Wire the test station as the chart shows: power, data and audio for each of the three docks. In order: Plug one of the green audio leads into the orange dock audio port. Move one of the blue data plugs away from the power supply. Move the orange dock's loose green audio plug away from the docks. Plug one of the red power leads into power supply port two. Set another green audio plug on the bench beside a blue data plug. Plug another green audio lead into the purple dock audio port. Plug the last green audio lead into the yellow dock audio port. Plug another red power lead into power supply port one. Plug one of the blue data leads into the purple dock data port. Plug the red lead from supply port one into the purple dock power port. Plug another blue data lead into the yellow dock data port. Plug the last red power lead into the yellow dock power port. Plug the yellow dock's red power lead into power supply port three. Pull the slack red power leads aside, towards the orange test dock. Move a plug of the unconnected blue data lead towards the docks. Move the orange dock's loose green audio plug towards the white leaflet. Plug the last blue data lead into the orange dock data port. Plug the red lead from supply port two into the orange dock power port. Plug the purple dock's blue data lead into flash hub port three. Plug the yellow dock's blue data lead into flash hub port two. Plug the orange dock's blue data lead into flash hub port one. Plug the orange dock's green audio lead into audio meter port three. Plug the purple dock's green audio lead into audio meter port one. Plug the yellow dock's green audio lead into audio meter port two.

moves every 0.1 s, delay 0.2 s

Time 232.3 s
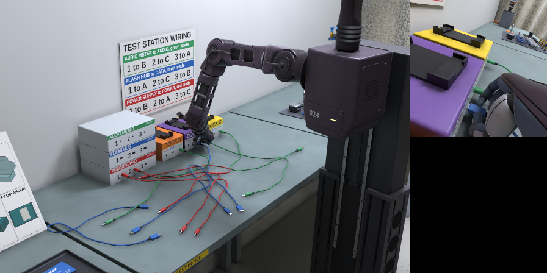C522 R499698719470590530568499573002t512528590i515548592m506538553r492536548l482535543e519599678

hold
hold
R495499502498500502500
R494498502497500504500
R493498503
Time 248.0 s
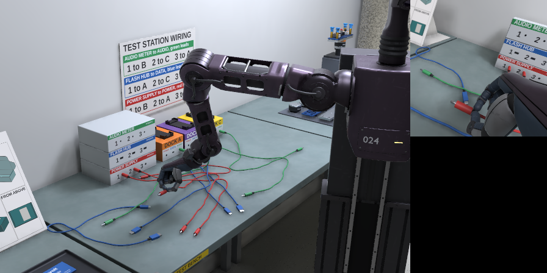C522 R475688600472589464421500562000t515527591i516541592m506538553r492535547l482535542e501588581

R503499515500519500500
R503500516500519500500
R503500516500519500500
R502500515501519500500
R502499515501519500500
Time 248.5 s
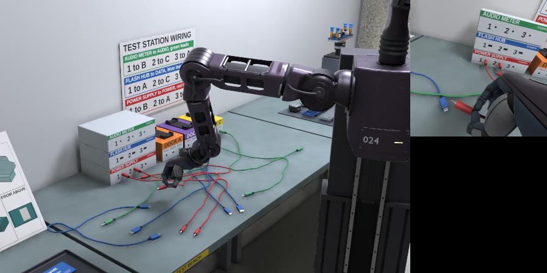C522 R476688609463589474444501583000t515527591i516541592m506538553r492535547l482535542e501588581

R502499515500519500500
R503500515500519500500
R503501514500518500500
R502504513501517500500
R501510511501513500500
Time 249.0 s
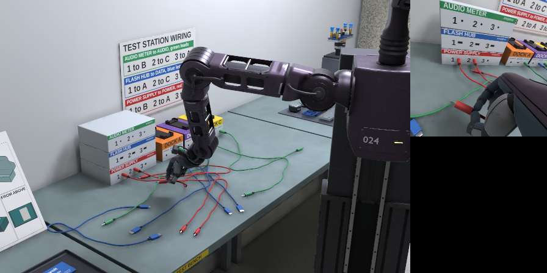C522 R476688617456589488474501597000t515527591i516541592m506538553r492535547l482535542e501587580

R501517507500509500500
R501522503
R502524500
R502521499
R501516499
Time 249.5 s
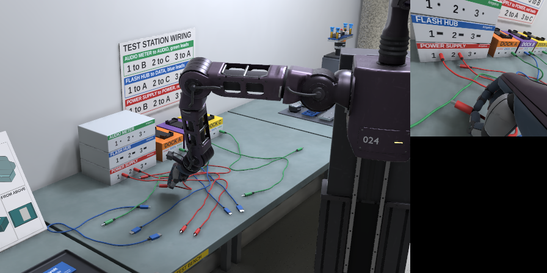C522 R476696622455589495491501600000t515527591i516541592m506538553r492535547l482535542e501594580

R501511499
R501506499
R501502499
hold
hold
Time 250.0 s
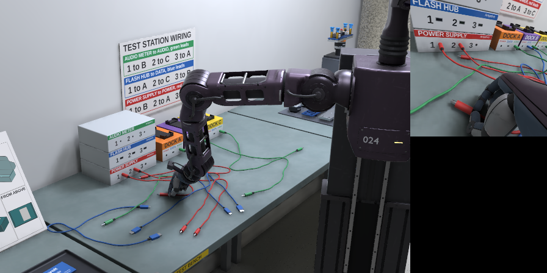C522 R477702622454589495491501600000t515527591i516541592m506538553r492535547l482535542e501602579

Rt501512494i502490492r500501500l500500501
Rt500507496i500498496m500499503r500500501l501499502
Rt500499499i499509499m500500505r500499505l500499504
Rt499495500i498515500m500499508r500497506l501498506
Ri498515501r500499506
